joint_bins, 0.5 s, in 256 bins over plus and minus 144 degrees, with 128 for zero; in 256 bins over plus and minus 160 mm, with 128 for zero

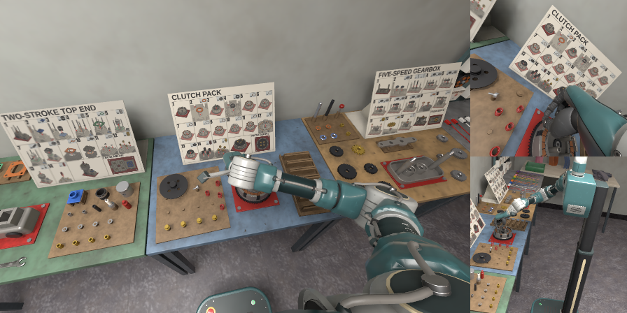R joints 36 40 -65 115 12 -76 68, 499 -72 921, 6 1 -100, 100 0 6, 0, tips 16 41 122, 17 53 123, 6 44 73, -10 40 64, -21 39 58. Torso joints 814. Base. Head -11 53. Camera 126 -18 1527, 59 -11 -80, -19 -98 0

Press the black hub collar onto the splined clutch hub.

128 136 129 130 132 127 123 12 127 122 130 127 133 130 128 128 129 128 128 129 128 128 129 128 128 128 128 128 128
